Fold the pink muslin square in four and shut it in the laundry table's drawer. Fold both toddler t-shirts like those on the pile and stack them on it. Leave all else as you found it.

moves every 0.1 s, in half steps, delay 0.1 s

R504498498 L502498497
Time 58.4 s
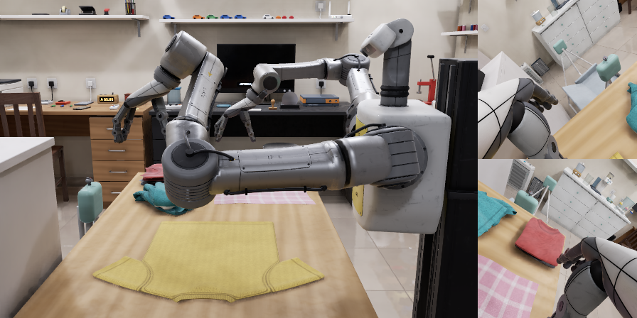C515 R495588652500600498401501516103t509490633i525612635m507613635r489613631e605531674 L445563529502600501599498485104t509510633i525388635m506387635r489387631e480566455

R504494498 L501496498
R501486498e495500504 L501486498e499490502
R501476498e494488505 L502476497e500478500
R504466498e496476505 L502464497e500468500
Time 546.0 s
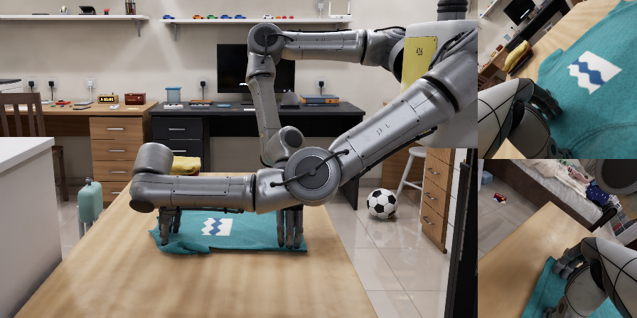C515 R532620505501600498493499400053t513516634i525585635m506585636r489583631e521509594 L458620511494600502494501400054t513485634i525415635m506415635r489416631e537570461

R503508512t501515498i499492499m500495499 L503504512t501484498i499508499m500504499
R505508514t501514499i500493500r500498500 L503504512t501487498i499507499m500504499r500503500
R505508514t500512499i500495500m500496500r500496500 L503502512t500490498i500507499m500505499r500505500
R505506514t500508499i500495500m500495500r500495500 L505502514t500493499i500505500m500505500r500505500
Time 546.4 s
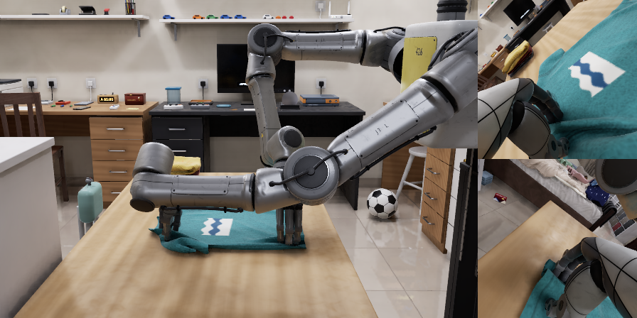C515 R532620508501600498493498400033t515529633i524577635m506580634r489579631e521509596 L458620514494600502494502400032t515470632i524423634m506419634r489420631e537570463

R505506514t500507499i500495499m500495500r500495500 L505502514t499495500i500504500m500505500r500504500
R503506512t500506499i500494499m500495500r500495500 L503502512t499496500i500503500m500504500r500504500
R503506512t499505499i500495499m500496499r500496500 L503502510t499496499i500502500m500504500r500504500
R504506511t499503500i500496500m500496500r500496500 L504502508t499495499i500502500m500504500r500504500
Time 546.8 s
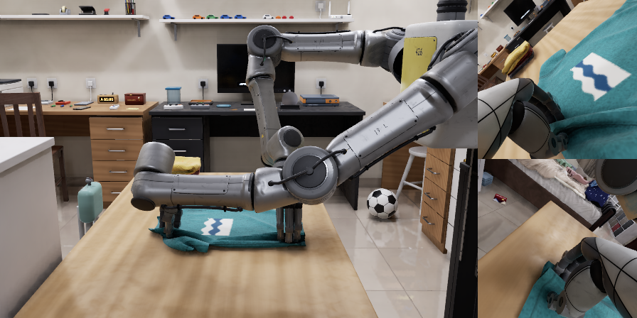C515 R533620510501600497493497400019t517537631i524571634m506574634r489573631e521510599 L459620516495600502494502400020t516464632i524431633m506425634r489426631e537570464

R504506508t499502500i500496500m500497500r500497500 Lt499496499i500502500r500504500
R504504505t499502500m500497500r500497500 L505502504t499496500m500503500r500503500
R504504505t499502500i500496500m500497500r500497500 L503500502t499497500i500501501r500503500
Rt499503500m500497501r500497500 Lt499497500i500501501m500503500r500503500
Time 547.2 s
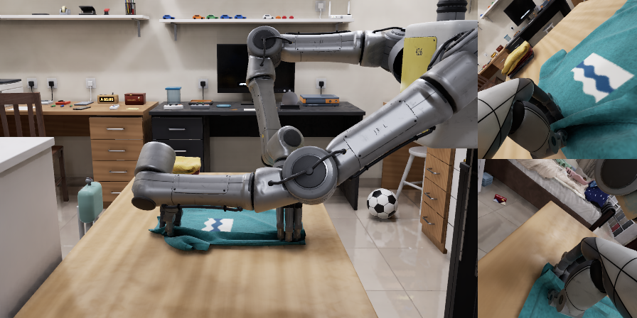C515 R533620511502600497493497400012t517541631i524567634m506570634r489569631e521511601 L459620517494600502494502400011t517460631i524434633m506430634r489431631e537570464

Rt499503500i500497500 Lt499497499i500502500r500503500
R503502502t499503499i500496499m500497500r500497500 L503500500t499496499i500502500m500503500r500503500
Rt499503499m500497499r500497500 L503498500t499496499i500503500m500503500
Rt499503499i499496499r500497500 Lt499497500r500502500
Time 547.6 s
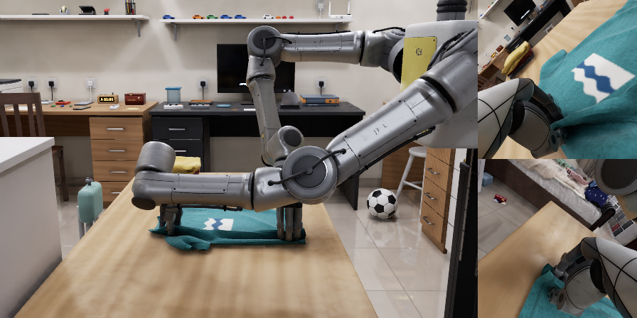C515 R533620511502600497493497400006t518543631i524564633m506567634r489566631e521511601 L459620517495600502494502400006t518457631i524436634m506433634r489434631e537570465

Rt499502500m500498500 Lt499497500i500503500m500502500r500502500
Rt499502500 Lt499497499i500503499m500502499r500502500
Rt499503500i500498500r500499500 Lt499496499i500504499m500503500r500503500
Rt499503499i500497500m500498500 Lt499496499
R503500502t499504499r500498500 Lt499496499
